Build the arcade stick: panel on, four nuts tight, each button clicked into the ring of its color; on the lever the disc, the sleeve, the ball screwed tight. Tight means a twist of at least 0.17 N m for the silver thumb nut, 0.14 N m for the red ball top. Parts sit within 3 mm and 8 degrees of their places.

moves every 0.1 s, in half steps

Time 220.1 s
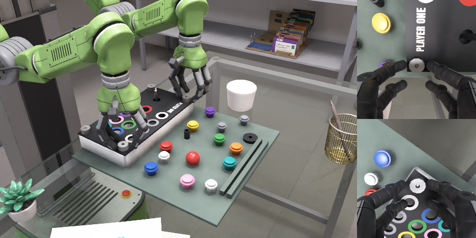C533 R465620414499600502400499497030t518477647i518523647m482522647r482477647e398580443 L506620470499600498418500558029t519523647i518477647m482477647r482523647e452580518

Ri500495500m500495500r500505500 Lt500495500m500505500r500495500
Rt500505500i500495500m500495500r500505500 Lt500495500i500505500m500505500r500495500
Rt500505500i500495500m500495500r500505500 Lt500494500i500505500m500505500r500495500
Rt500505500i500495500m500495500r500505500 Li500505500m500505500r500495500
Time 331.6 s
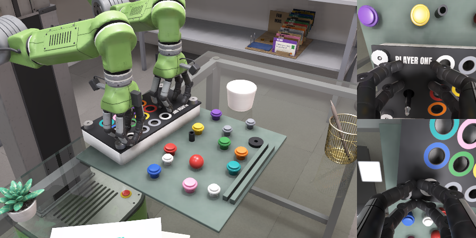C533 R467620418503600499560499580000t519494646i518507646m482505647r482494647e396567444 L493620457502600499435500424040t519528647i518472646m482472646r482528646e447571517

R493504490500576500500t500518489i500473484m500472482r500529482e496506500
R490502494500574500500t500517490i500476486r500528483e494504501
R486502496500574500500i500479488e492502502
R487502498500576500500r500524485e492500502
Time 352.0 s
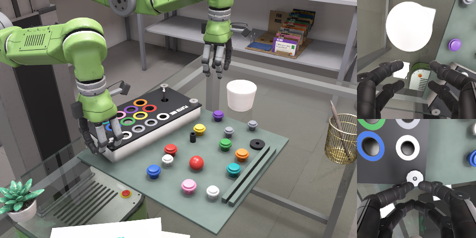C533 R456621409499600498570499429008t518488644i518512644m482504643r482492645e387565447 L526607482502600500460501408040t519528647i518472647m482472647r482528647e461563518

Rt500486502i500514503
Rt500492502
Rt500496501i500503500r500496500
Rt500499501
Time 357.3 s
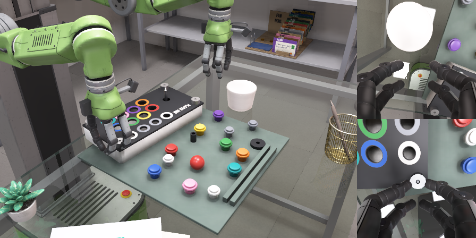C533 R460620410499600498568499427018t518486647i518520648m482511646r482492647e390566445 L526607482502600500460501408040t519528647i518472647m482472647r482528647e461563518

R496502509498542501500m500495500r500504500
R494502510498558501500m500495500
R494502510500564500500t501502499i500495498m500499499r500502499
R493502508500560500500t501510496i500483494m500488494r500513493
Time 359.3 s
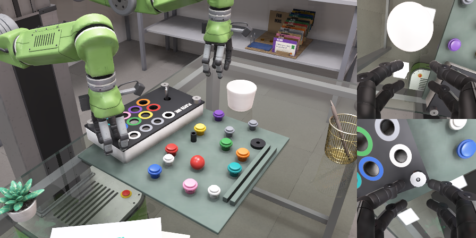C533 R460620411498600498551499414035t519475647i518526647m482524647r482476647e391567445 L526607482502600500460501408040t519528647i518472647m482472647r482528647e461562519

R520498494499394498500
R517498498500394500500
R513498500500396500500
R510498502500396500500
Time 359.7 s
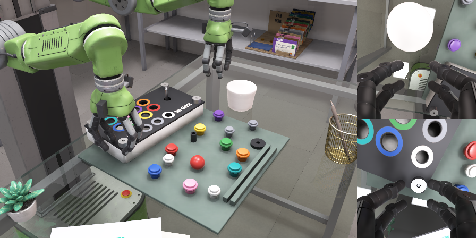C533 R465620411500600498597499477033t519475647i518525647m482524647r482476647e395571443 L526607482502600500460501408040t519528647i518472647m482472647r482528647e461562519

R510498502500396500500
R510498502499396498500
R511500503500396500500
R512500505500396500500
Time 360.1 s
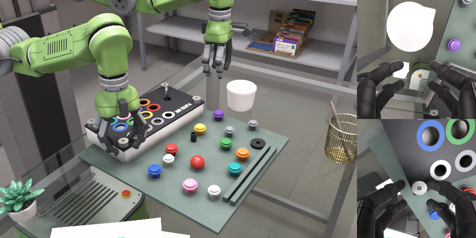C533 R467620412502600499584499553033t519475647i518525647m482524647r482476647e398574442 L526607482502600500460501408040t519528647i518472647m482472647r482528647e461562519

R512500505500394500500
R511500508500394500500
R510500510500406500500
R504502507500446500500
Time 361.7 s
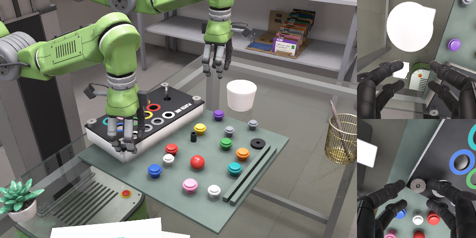C533 R469620414502600501522499597033t519475647i518525647m482524647r482476647e401577442 L526607482502600500460501408040t519528647i518472647m482472647r482528647e461562519

R501500502499520498500
R500500500499514498500
hold
hold
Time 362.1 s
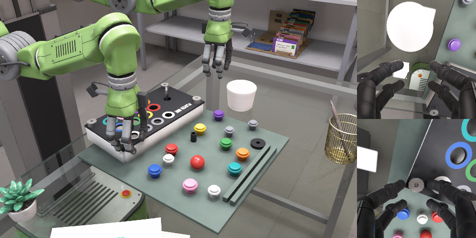C533 R469620414503600500532499595033t519475647i518525647m482524647r482476647e400576442 L526607482502600500460501408040t519528647i518472647m482472647r482528647e461562519

R498498501
R498496501t500503500i500497500m500497500r500503500
Rt500505500i500495500m500495500r500506500
Ri500495500m500495500
Rt500505500i500495500m500495500r500506500
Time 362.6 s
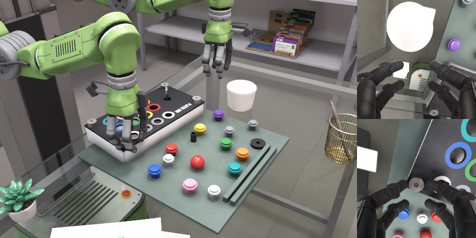C533 R469620415503600500532499595025t519480646i518521647m482520647r482480647e400576442 L526607482502600500460501408040t519528647i518472647m482472647r482528647e461562519

Rt500505500i500495500m500495500r500506500
Rt499500500i500498500m500495500r500506500
Rt500499500i500500499m500495500r500506500
Rm500495500r500506500
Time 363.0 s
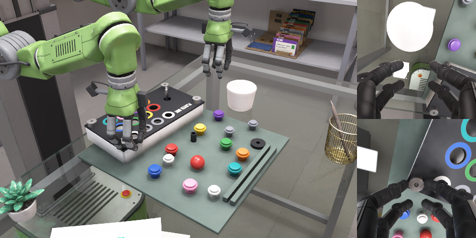C533 R469620415503600500532499595023t518480647i518520647m482515647r482487647e400576442 L526607482502600500460501408040t519528647i518472647m482472647r482528647e461562519

Rm500495500r500506500
Rm500495500r500506500
Rm500495500r500506500
R497500499500502500500i500500501m500495500
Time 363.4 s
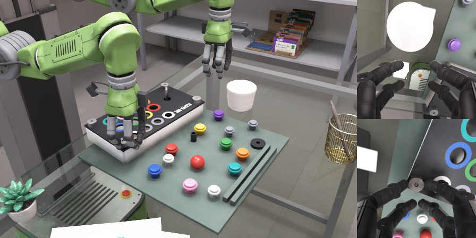C533 R469620415503600500532499595024t519480647i518520646m482509647r482493647e400576442 L526607482502600500460501408040t519528647i518472647m482472647r482528647e461562519

R496500497500510500500t500502499i500499500m500499499r500502499
R496498497500522500500t500512496i500485495m500485493r500516492
R495498496500536500500t500522490i500470486m500472482r500529481
R494498494500548500500t500527486i500462478m500464474r500536473
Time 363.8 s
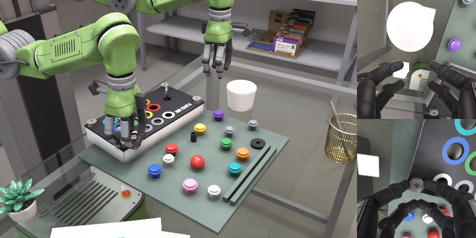C533 R469620414502600500547499588019t519484646i518518646m482507646r482496646e400575442 L526607482502600500460501408040t519528647i518472647m482472647r482528647e461562519

R493498495500552500500
R494498497500548500500i500463479r500535474
R495496498500530500500t500520491i500470485m500471482r500529481
Rt500513495i500480492m500480490r500521489
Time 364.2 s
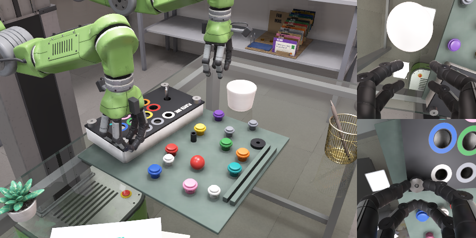C533 R469620413502600499573499568017t518485645i518518646m482506645r482497646e399573442 L526607482502600500460501408040t519528647i518472647m482472647r482528647e461562519

Ri500479491r500521488
Rt500512495i500481492m500481490r500519489
Rt500516493i500477490m500477487r500523486
Rt500519491i500473487m500473484r500527483
Rt501512496i500482493m500481491r500519490
Ri500483494m500483492r500517491
R498496501
Ri499482493m500482491
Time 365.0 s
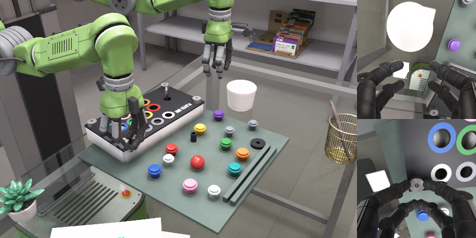C533 R469620413502600499573499568018t519484646i518518646m482507646r482496646e399573442 L526607482502600500460501408040t519528647i518472647m482472647r482528647e461562519

Rt500514494i499478491m500478489r500521488
Rt500517492i499474488m500475486r500525485
R496498500500516500500t500521489i499469484m500470481r500530480
R494498497500542500500t500515493i499477490m500478488r500523487
R491498496500560500500t500511495i499483493m500483491r500517490
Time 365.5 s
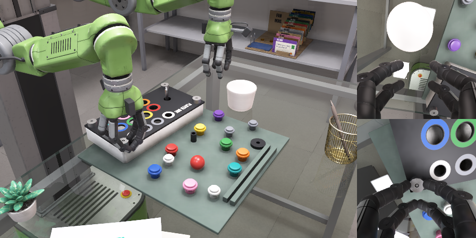C533 R468620412502600498586499551017t518484646i518518646m482507646r482496646e399573442 L526607482502600500460501408040t519528647i518472647m482472647r482528647e461562519

R491498496500566500500i499483493
R492498498500550500500t501513495i499481492m500481490r500520489
R496498500500524500500t501516493i499477489m500477487r500523486
Rt501519491i499473487m500474484r500527483
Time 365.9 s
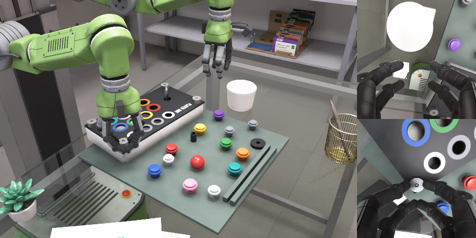C533 R467620411501600498597499524017t518484646i518517646m482506646r482496646e398570442 L526607482502600500460501408040t519528647i518472647m482472647r482528647e461562519

Rt501521489i499470484m500470481r500530480
Rt501524488i499467482m500467478r500533477
R496498500499510498500t501526486i499464479m500465475r500536473
R493498499499526498500i499464479
R493498499500536500500i499464479
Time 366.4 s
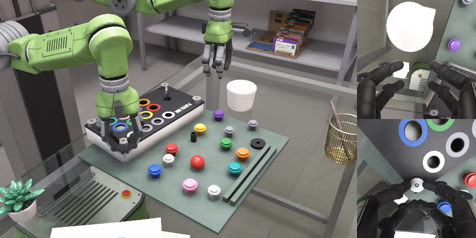C533 R467620411502600497599499516017t518485645i518517646m482506645r482497646e397570443 L526607482502600500460501408040t519528647i518472647m482472647r482528647e461562519

R493500499500540500500t501525487i499464479
R495500498500532500500i498464479
Ri498464480
R498500501i498464480
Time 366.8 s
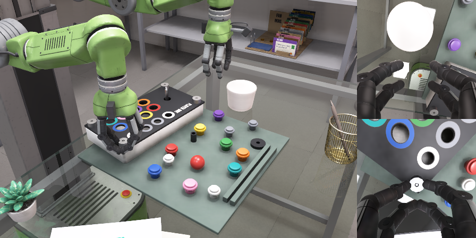C533 R466620410501600497600499496017t518485646i518517646m482506645r482497646e396569443 L526607482502600500460501408040t519528647i518472647m482472647r482528647e461562519

R498500501500502500500i498464479
Ri498464479
Rt501513495i499480492m500480490r500520489
Rt501500500i500499500m500499500r500501500
Rt500499500i500501500m500501500r500499500
Rt500499500i500501500m500501500r500499500
Rt500499499i500501499m500501499r500499499
Rt500498499i500502499m500502499r500498499
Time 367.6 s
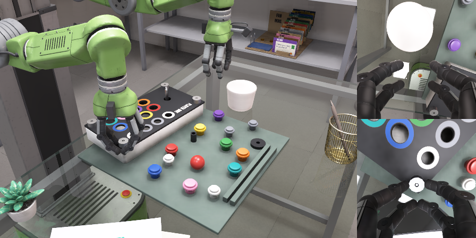C533 R466620410501600497600499495023t518482646i518520646m482509646r482494646e396569443 L526607482502600500460501408040t519528647i518472647m482472647r482528647e461562519

Rt500491500i500508500m500512500r500489500
Rt501491501i500508501m500514501r500484501
Rt501495501i500505501r500485501
Rt501501500i500500501
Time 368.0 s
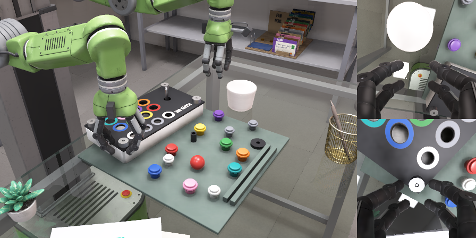C533 R466620410501600497600499495038t518474646i518527647m482522647r482479647e396569443 L526607482502600500460501408040t519528647i518472647m482472647r482528647e461562519

Rt500503500i500497500
Ri500496500
Rm500501500
hold
hold
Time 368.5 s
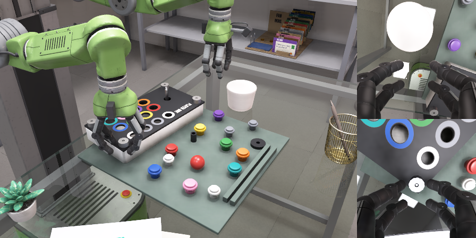C533 R466620410501600497600499495031t518476646i518523647m482523647r482477647e396569443 L526607482502600500460501408040t519528647i518472647m482472647r482528647e461562519

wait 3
R498500501
hold
hold
R498490501
R501480502500502500500
R512474501500512500500
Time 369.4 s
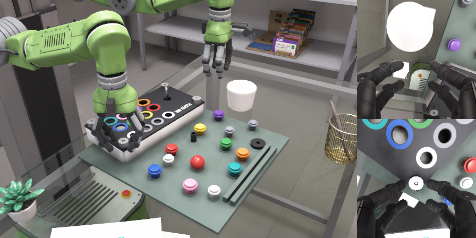C533 R467617410501600497600499493031t518476646i518523647m482523647r482477647e396568443 L526607482502600500460501408040t519528647i518472647m482472647r482528647e461562519

R527476499500526500500t500499501i500501500m500501500r500499500
R549482494500544500500
R570490490500560500500t500499500i500502500r500499500
R582494488499572498500m500501500
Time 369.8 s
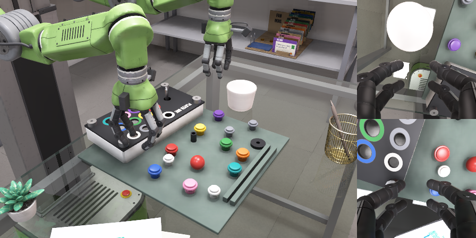C533 R479614408499600498590500457033t518475647i518524647m482524647r482476647e406563439 L526607482502600500460501408040t519528647i518472647m482472647r482528647e461562519

R591494488499580498500t500499500m500501500r500499500
R595494490499582498500t500499500i500501500m500501500
R595496490498582496500t500499500i500501500m500502500r500498500
R591498488498582496500t500499500m500501500
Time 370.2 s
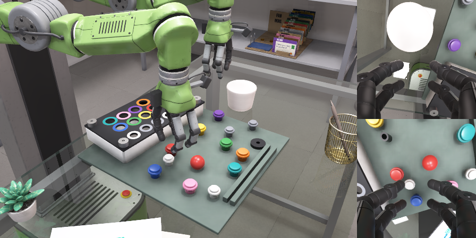C533 R500614405497600498548500412035t518474647i518526647m482526647r482474647e425555433 L527607482502600500460501408040t519528647i518472647m482472647r482528647e461562519

R590498486498582496500t500499500i500501500m500502500
R586500483498582496500t500499500i500501500
R580500485498578496500t500499500i500501500r500499500
R569500488498566496500t500499500i500501500
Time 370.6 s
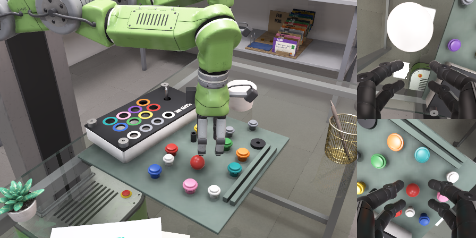C533 R517614401496600500490499400037t518473647i518527647m482527647r482473647e443544428 L527607482502600500460501408040t519528647i518472647m482472647r482528647e461562519

R557502492498554496500
R540504494498538496500
R524504494498522496500
R510502497498510496500
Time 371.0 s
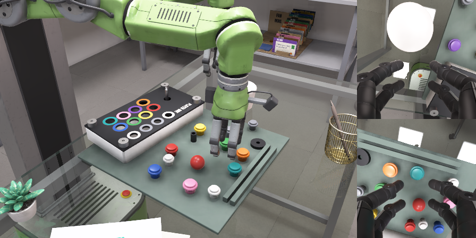C533 R525615400496600500466499406038t518473647i518527647m482527647r482473647e453538426 L527607482502600500460501408040t519528647i518472647m482472647r482528647e461562519

R502500499
hold
hold
R496510500
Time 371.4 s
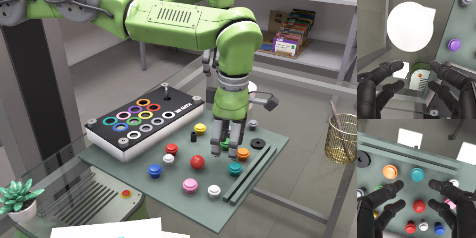C533 R526616400497600499466499406038t518473647i518527647m482527647r482473647e453538426 L526607482502600500460501408040t519528647i518472647m482472647r482528647e461562519

R495524498
R496542497
R496552497
R496544500
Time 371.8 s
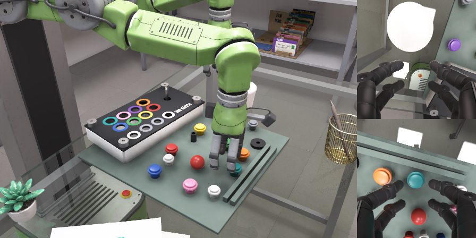C533 R525626399497600500465499406038t518473647i518527647m482527647r482473647e455542425 L527607482502600500460501408040t519528647i518472647m482472647r482528647e461562519

R497528504
R497512504
hold
hold
hold
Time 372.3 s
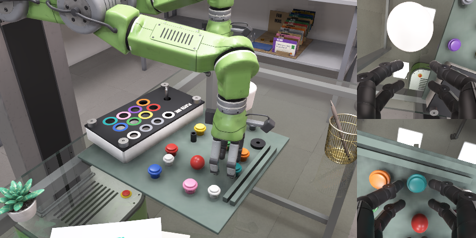C533 R525628400497600499466499406038t518473647i518527647m482527647r482473647e455543425 L526607482502600500460501408040t519528647i518472647m482472647r482528647e461562519

hold
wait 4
R496500500
R496502500e497508499
Re497508499
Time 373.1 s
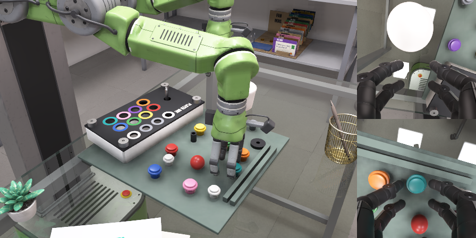C533 R525629400497600499466499406038t518473647i518527647m482527647r482473647e455544425 L527607482502600500460501408040t519528647i518472647m482472647r482528647e461562519

hold
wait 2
Rt500506500i500494500m500494500r500507500
Rt500511500i500489500m500489500r500511500
Rt500504499i500495498m500494498r500506498
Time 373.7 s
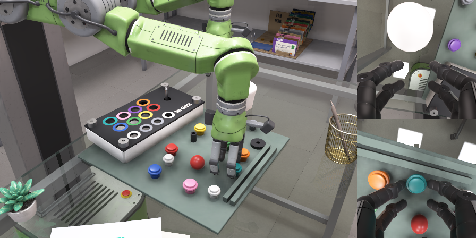C533 R525629400497600499466499406030t518478647i518523647m482523647r482478647e455545425 L526607482502600500460501408040t519528647i518472647m482472647r482528647e461563519

Rt500506498i500490497m500490497r500509497
Rt500508496i500486494m500489495r500511495
Rt500509497i500487496m500491497
Rt500510497i500486496m500493498r500507498
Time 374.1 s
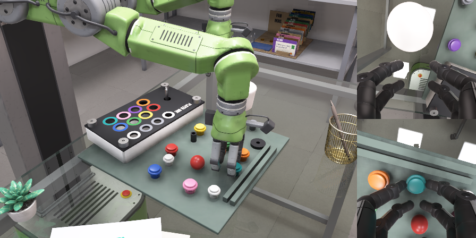C533 R525629400497600499466499406027t518478646i518521646m482511643r482489643e455545425 L527607482502600500460501408040t519528647i518472647m482472647r482528647e461563519

R496498502
hold
hold
hold
R496492500e497502499
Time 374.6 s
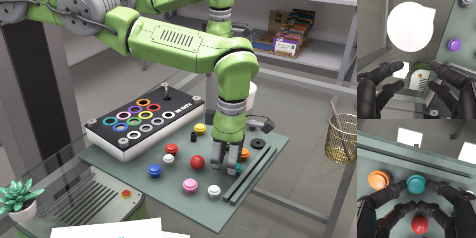C533 R525629400497600499466499406027t518478646i518522646m482508642r482492642e455544425 L527607482502600500460501408040t519528647i518472647m482472647r482528647e461563519

R496484500e496506500
R496474502e496508500
R493466504502496499500e496500500
R482460512500480500500
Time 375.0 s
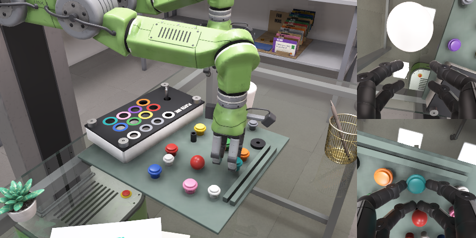C533 R525624400497600500467499406027t518478646i518521646m482508642r482492642e453546426 L526607482502600500460501408040t519528647i518472647m482472647r482528647e461562519

R462458522500460500500
R439464530501438502500
R426468535501422502500
R420476538501414502500
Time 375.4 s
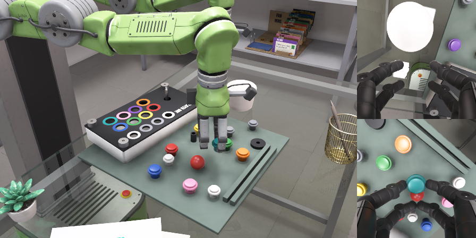C533 R515616406499600498509498400027t518478646i518522646m482508642r482492642e440553431 L526607482502600500460501408040t519528647i518472647m482472647r482528647e461562519

R419484539501412502500
R422488541502412504500
R425490542500410504500
R424492540499410503500
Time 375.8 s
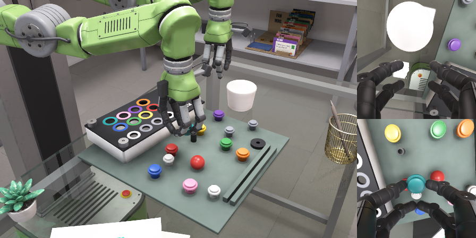C533 R499612415500600497569498428027t518478646i518522646m482508642r482492642e423561438 L526607482502600500460501408040t519528647i518472647m482472647r482528647e461562519

R421496540502412504500
R421498542502410504500
R422498544502410504500e435528523
R423502543500412504500
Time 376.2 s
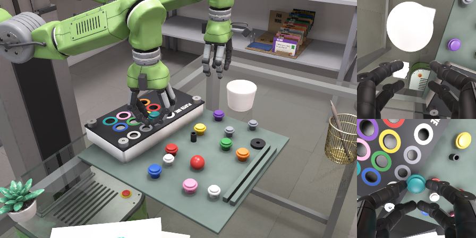C533 R482611425502600497599498487027t518478646i518521646m482508642r482492642e407567443 L526607482502600500460501408040t519528647i518472647m482472647r482528647e461562519

R425506542499412503500
R425506542501412502500
R426508539502414504500
R436512534502426504500
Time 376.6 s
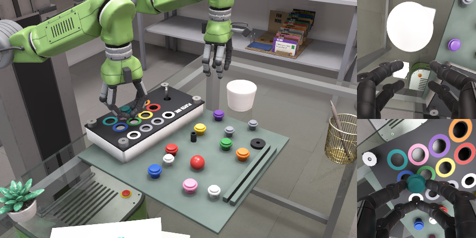C533 R465612435504600498586498551027t518478646i518521646m482508642r482492642e391572448 L526607482502600500460501408040t519528647i518472647m482472647r482528647e461562519

R449518527500442504500
R465518519499462503500
R479516511501478502500e480502504
Re492496502
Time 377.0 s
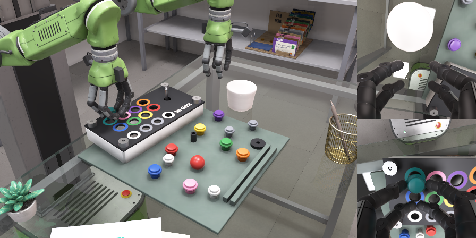C533 R457615439503600499566499575027t518478646i518521646m482508642r482492642e383574450 L526607482502600500460501408040t519528647i518472647m482472647r482528647e461562518

R496504502
hold
hold
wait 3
R500500500
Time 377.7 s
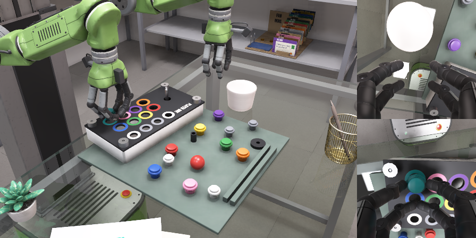C533 R457616439502600499566499575027t518478646i518521646m482508642r482492642e383574450 L526607482502600500460501408040t519528647i518472647m482472647r482528647e461562519

hold
hold
hold
R498502501
R498506501
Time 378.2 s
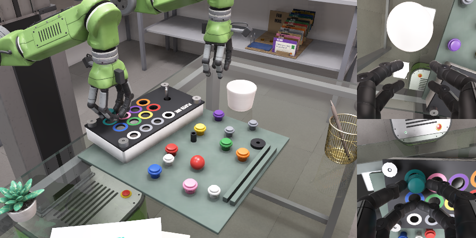C533 R457617439502600499566499575027t518478646i518521646m482508642r482492642e383574450 L526607482502600500460501408040t519528647i518472647m482472647r482528647e461562519

R498506501
R498506501
R497508499
R497510499
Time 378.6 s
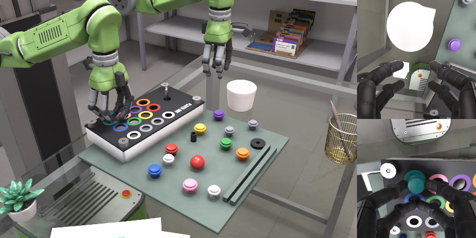C533 R457618439503600499566499575024t518480646i518520646m482508642r482492642e383575450 L526607482502600500460501408040t519528647i518472647m482472647r482528647e461562519

Rt500511497i500487497m500499500r500502500
hold
hold
Ri500486496
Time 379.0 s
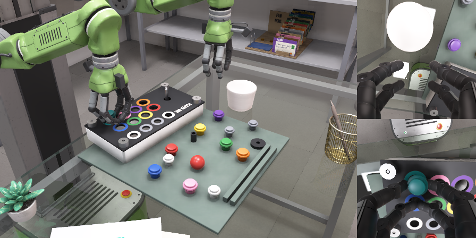C533 R457619439502600499566499575023t518481646i518520647m482508643r482493643e383576450 L526607482502600500460501408040t519528647i518472647m482472647r482528647e461562518

hold
R495498498
R494498497
R494500494
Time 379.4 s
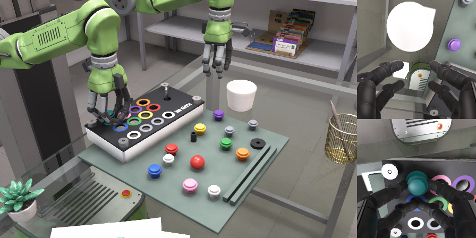C533 R456619439502600499566499575023t518481646i518520647m482508643r482493643e382576450 L526607482502600500460501408040t519528647i518472647m482472647r482528647e461562519

R495500496
R496500497
hold
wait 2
R499500503
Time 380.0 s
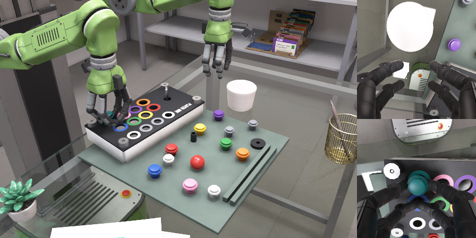C533 R456619438502600499566499575023t518481646i518520647m482508643r482493643e382576450 L526607482502600500460501408040t519528647i518472647m482472647r482528647e461562519

R501502502
R501502502
Rt500507498i500489497
Rt500501500i500498500r500500499
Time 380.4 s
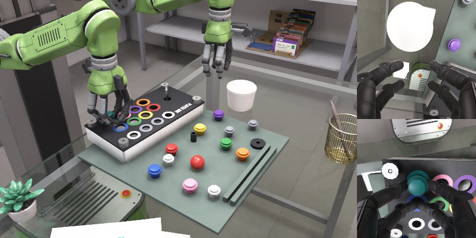C533 R456620438502600499566499575021t518482646i518519647m482508643r482493643e382576450 L526607482502600500460501408040t519528647i518472647m482472647r482528647e461562519

R499498503t500499500i500501500m500501500r500499500
Rt500498500i500502500r500499500
R501500502t500498500i500502500m500502501r500498501
R501500502t500497500i500503500m500503500r500497500
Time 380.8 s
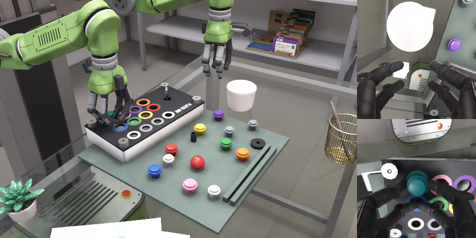C533 R457620438502600499566499575026t518479647i518521647m482509643r482492643e382576450 L526607482502600500460501408040t519528647i518472647m482472647r482528647e461562519

Rt500495500i500506500m500508501r500492501
Rt500493500i500506499m500514502r500485502
Rt500495500i500504500m500514503r500485503
Rt500498500i500502500m500511503r500488503
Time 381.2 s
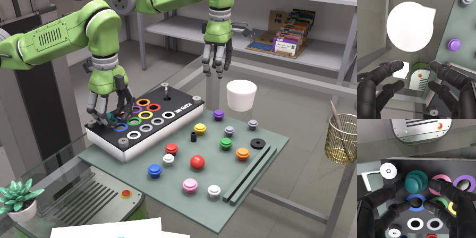C533 R457620439502600499566499575038t518472647i518527647m482520645r482480645e383576450 L526607482502600500460501408040t519528647i518472647m482472647r482528647e461562519

hold
R498498501m500504501
R498492501r500498500
R499484503500498500500
